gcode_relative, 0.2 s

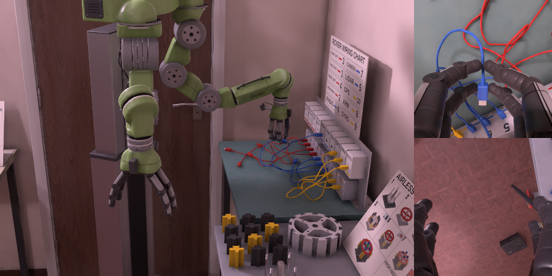R 297 -617 297, 0 0 -100, 100 7 0, 126, tips 18 -74 147, 18 74 147, -18 74 147, -18 -74 147. L 404 379 121, 0 0 -100, 20 98 0, 1, tips 18 8 145, 18 -9 146, -18 -14 148, -18 15 148. Base. Camera 847 -1629 918, -33 87 -37, 93 36 1

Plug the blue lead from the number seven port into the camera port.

T2 G91 G1 X9.1 Y-11.3 Z22.5 A0.0 B-0.7 C7.2 S4.4
T2 M100 (thumb) 0.0 3.3 0.9
T2 M100 (index) 0.0 -1.3 0.9
T2 M100 (middle) 0.0 -2.6 0.2
